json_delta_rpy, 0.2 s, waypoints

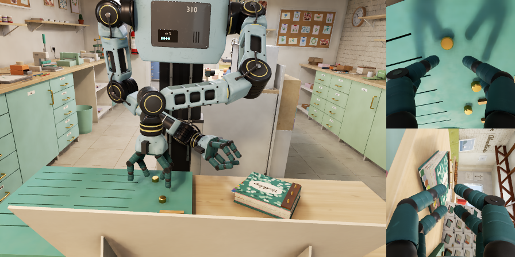R 299 187 70, 68 73 -12, 7 10 99, 9, tips 18 -13 131, 19 13 131, -19 13 131, -19 -13 131. L 402 -58 58, 0 0 -100, 28 96 0, 31, tips 18 24 131, 19 -24 131, -19 -56 131, -19 55 131. Base. Camera 1062 40 441, -94 2 -33, 0 100 4

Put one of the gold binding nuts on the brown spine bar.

{"right": {"position": {"x": -0.1, "y": 0.0, "z": 0.0}, "grip": 0.09, "thumb": {"thumb_x": 0.0, "thumb_y": -0.1, "thumb_z": 0.0}, "index": {"index_x": 0.0, "index_y": -0.2, "index_z": 0.1}, "middle": {"middle_x": 0.0, "middle_y": -0.4, "middle_z": -0.4}, "ring": {"ring_x": 0.0, "ring_y": -0.1, "ring_z": 0.0}}, "left": {"position": {"x": -1.3, "y": -0.4, "z": -0.5}, "grip": 0.29, "thumb": {"thumb_x": 0.0, "thumb_y": 0.1, "thumb_z": 0.0}, "index": {"index_x": 0.0, "index_y": -0.7, "index_z": 0.2}, "middle": {"middle_x": 0.0, "middle_y": 0.0, "middle_z": 0.3}, "ring": {"ring_x": 0.0, "ring_y": -0.4, "ring_z": 0.1}}, "base": {"forward": 0.1, "left": -0.2, "turn_left": 0.0}}
